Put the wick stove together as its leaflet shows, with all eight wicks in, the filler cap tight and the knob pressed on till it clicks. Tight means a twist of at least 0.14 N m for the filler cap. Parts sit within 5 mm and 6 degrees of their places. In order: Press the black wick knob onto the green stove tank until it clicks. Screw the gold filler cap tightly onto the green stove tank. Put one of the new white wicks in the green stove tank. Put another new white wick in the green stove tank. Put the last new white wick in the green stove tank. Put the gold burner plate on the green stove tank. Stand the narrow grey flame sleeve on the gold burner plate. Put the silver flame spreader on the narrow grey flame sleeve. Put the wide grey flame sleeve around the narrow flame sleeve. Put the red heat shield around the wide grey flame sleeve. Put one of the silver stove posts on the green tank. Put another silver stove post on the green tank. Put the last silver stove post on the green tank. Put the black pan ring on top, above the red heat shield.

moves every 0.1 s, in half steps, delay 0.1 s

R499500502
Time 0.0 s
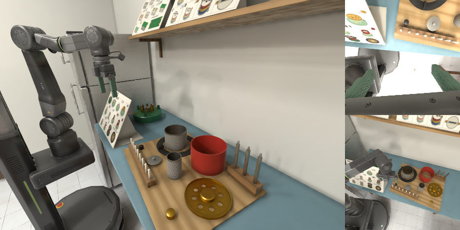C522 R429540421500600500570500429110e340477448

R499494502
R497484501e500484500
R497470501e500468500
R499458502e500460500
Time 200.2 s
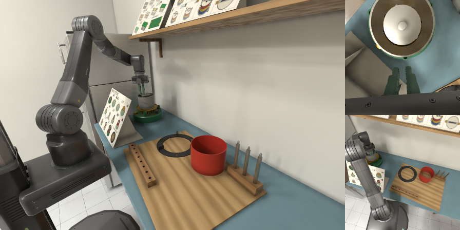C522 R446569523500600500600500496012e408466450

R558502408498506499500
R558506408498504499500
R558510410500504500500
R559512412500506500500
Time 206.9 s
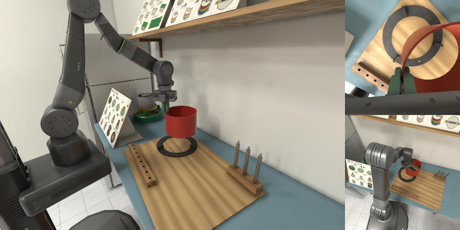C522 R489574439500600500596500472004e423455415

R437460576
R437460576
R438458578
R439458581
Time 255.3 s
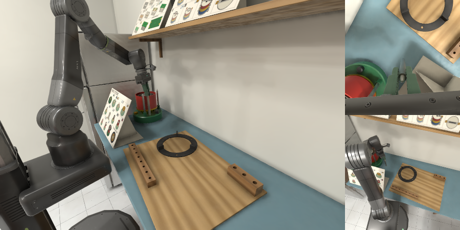C522 R456560493517598494465500406013e403455430

R423498573500516500500
R423500573500516500500
R423500573502516501500
R425500574501514503500
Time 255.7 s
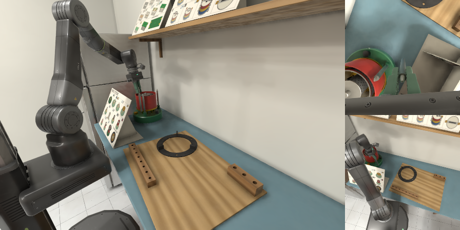C522 R439560510516598492454500411013e398459440

R429502575499512502500
R435502582500508500500
R440502585502504501500
R453502592502502501500
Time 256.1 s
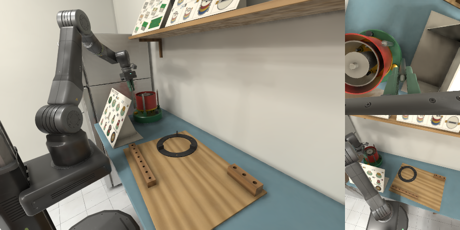C522 R425561528515598490448500415013e393466452

R468504589
R484502556
R495498515
hold
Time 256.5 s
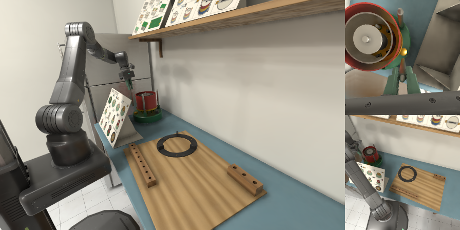C522 R420562541515598490448500415013e391473462

hold
hold
hold
R501498496
R504498495
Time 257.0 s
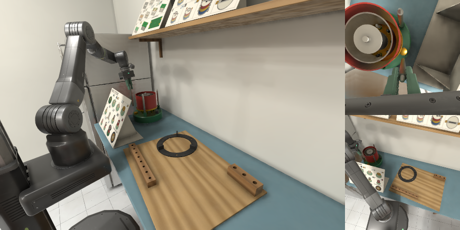C522 R420562541515598491448500415013e391473462

hold
R501498496
hold
hold
R503502541
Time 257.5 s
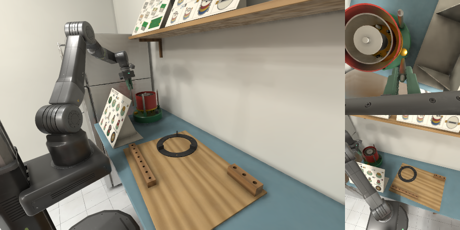C522 R421562541515598491448500415013e392473461

R508506585
R515514589
R522514568
R518514540
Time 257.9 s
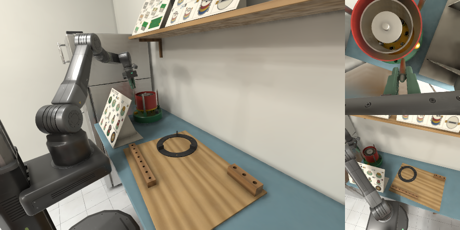C522 R423565558515598490448499415013e393488476

R512514521
R504508508
hold
hold
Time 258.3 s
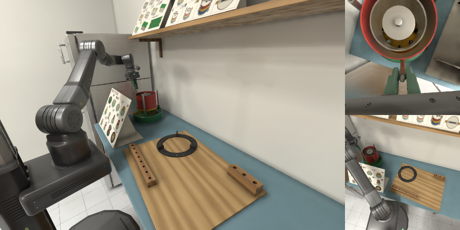C522 R425567562515598491448500415013e394492479

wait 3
R501500496
R499504496
R499508497
R499508497
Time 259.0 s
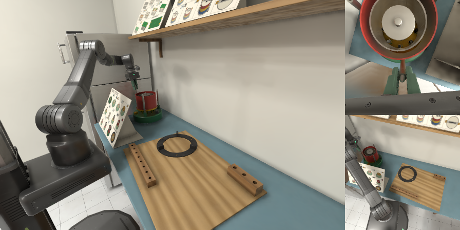C522 R425568561515598491448500415013e394492479

R499508497
R499508497
R499510497
R501510496
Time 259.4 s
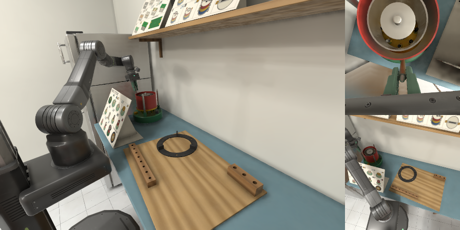C522 R425570562515598491448500415013e394492479

R501508496
R499508496
R499508497
R499508497
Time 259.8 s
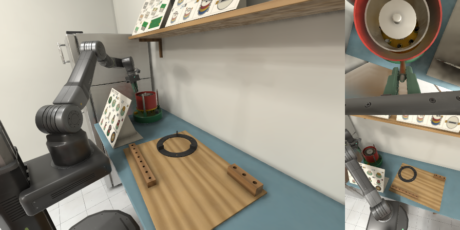C522 R425573562515598491448500415013e394493479

R501508498
R501510496
R501510496
R499508496
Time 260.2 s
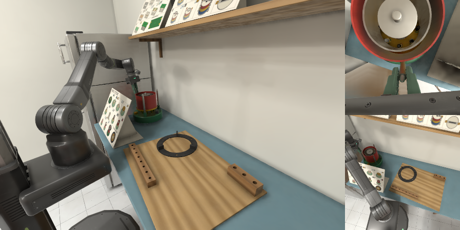C522 R425576562515598491448500415013e394494480

R499508497
R499508497
hold
hold
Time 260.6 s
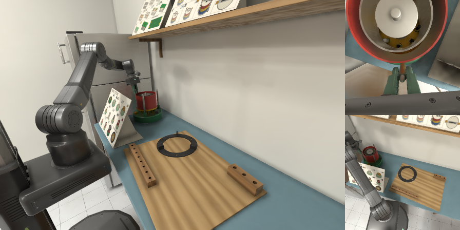C522 R425577562515598491448500415013e394494481

R501500496500500500536
hold
hold
hold
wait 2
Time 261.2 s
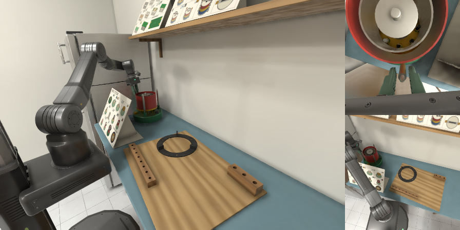C522 R425578561515598491448500415045e394494481

hold
hold
R499492497
R499474497
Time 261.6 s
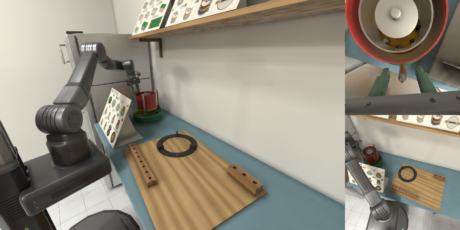C522 R425578561515598491448500415049e394494481

R501458498
R501446498
R504448493
R516458482
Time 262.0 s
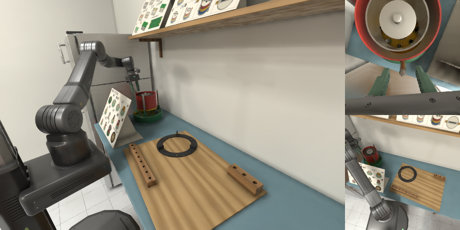C522 R425570562515598491448500415049e394492479

R536472468500498500500
R556482451499492502500
R571488437499488502500
R578494431499482502500
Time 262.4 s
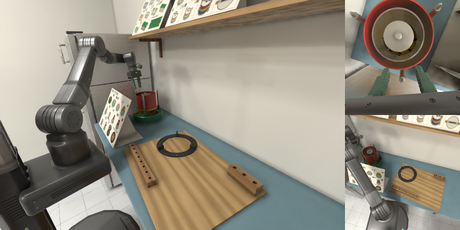C522 R434563554515599491451499413049e400483472

R577498427499478502500
R575500426499476502500
R574504423499474504500
R572510423499472504500
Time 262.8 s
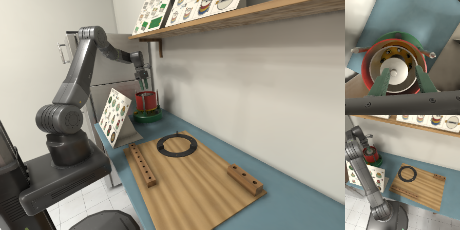C522 R451564538514599493467498406049e407475461

R569514420499470502500
R561518417499468502500
R556524413499468504500
R554530415499468504500
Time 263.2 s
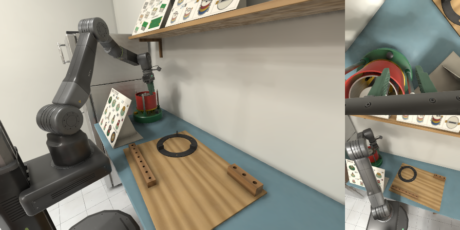C522 R466568521513599496490497401049e414469452

R552534414499466504500
R549536415499466504500
R549538415499466504500
R551538416499466504500
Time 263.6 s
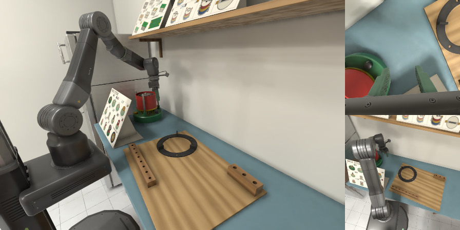C522 R477576503510599498516497401049e420467445

R552538418499466504500
R554538419499466504500
R556538420499466504500
R556536420499466504500
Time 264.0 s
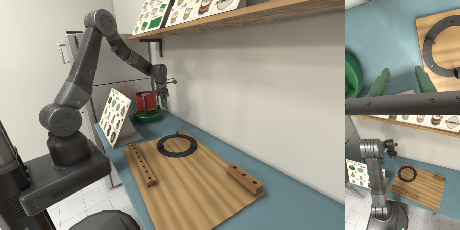C522 R489585485507600500541497409049e430468440

R556536420499466504500
R554536419499468502500
R552536418499468502500
R551534416497470503500
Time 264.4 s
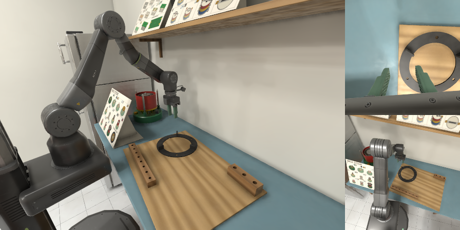C522 R502593467504600501563498422049e441471435

R551536416497472503500
R551536416499474502500
R549536415499474502500
R547536417499476502500
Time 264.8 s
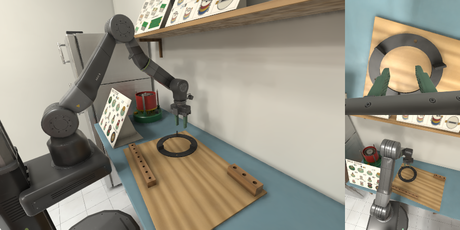C522 R512600451501600501576499435049e450475431

R544538420499482502500
R538536430498488499500
R528532446
R517524468
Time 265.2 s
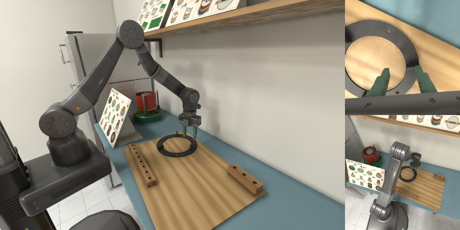C522 R522609434500600500585500447049e460482424

R508516484500500500500
R500508494
hold
hold
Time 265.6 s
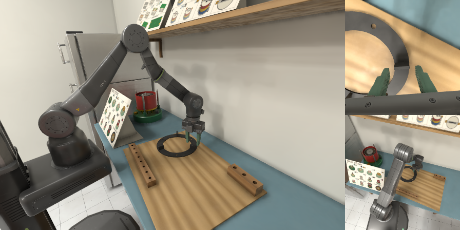C522 R525613429500600500585500447049e464485422

hold
hold
R495498503
hold
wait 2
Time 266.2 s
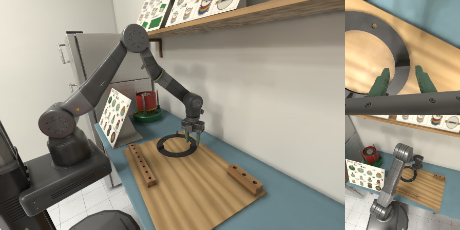C522 R525613429500600500585500447049e464484422

R497510501
R499522502
R499528502
R498528499
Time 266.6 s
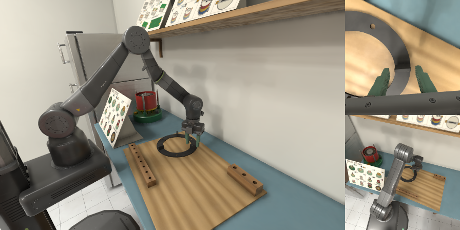C522 R525617430500600500585500447049e466487423

R498524499
R498520499
hold
hold
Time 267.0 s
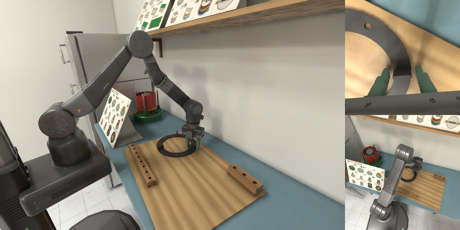C522 R525622430500600500585500447049e468490424

hold
R497500501500500500475
hold
R498498499
hold
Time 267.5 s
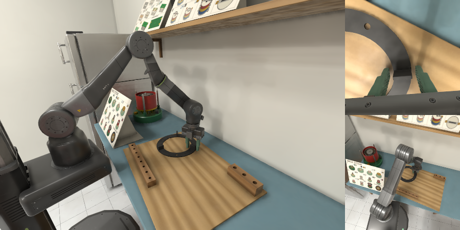C522 R525622430500600500585500447049e468490424

hold
hold
R496488501
R494472504
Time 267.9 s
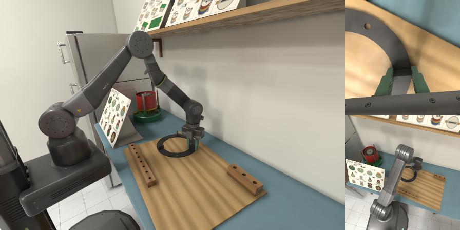C522 R525622430500600500585500447033e468490424

R490450518
R480432540
R472422558
R466422569
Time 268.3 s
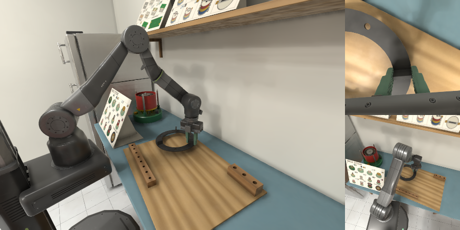C522 R522611435501600500585499447033e459481426

R463422572
R461424573
R459424573
R457424572
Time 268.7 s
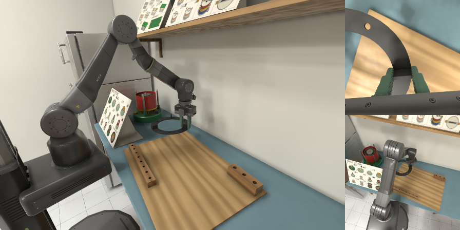C522 R514594451501600499585499447033e447473430

R456424570
R454424569
R453426571501498503500
R451428570
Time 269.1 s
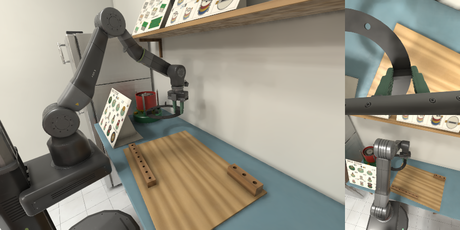C522 R505578467501600499585499447033e435467432

R449432571
R448436573
R446444579
R447452583503498503500
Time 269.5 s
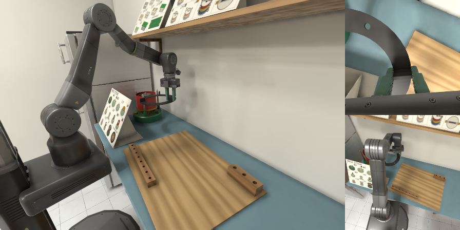C522 R494564483501600499585499448033e426464435

R446464587
R446476592
R447488596
R449496597
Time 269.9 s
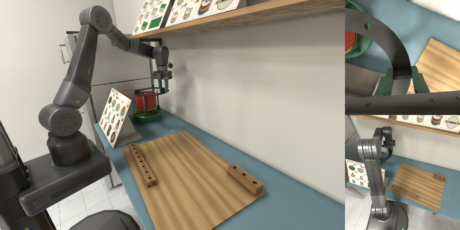C522 R483558503500600499586499448033e421466443

R451502596
R453506596
R456512589
R462514576
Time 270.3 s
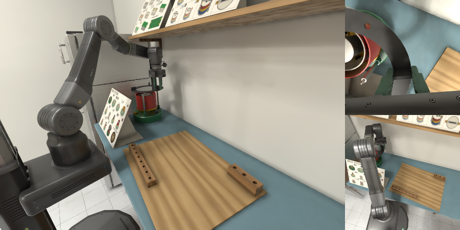C522 R472559525500600499586499448033e419474456

R473514556
R482512534
R491508516
hold
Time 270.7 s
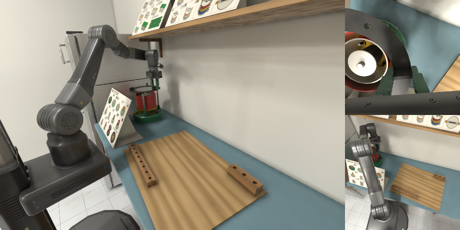C522 R467563536500600499586499448033e418478461

hold
hold
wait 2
R502496494
R502496494503500503500
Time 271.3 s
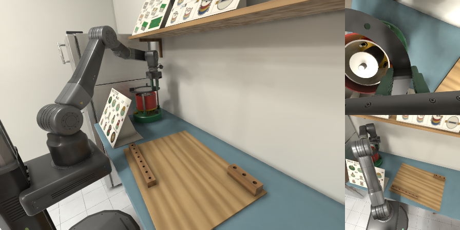C522 R467563537500600500586500449033e418479462

hold
hold
hold
R499504496
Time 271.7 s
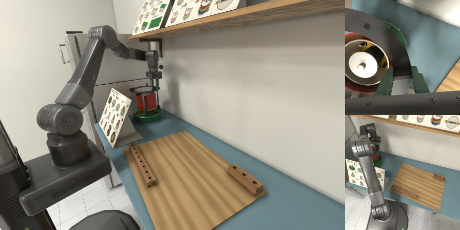C522 R467564536500600500586500449033e418478461

R502512494
R501518496
R501516498
R499516497
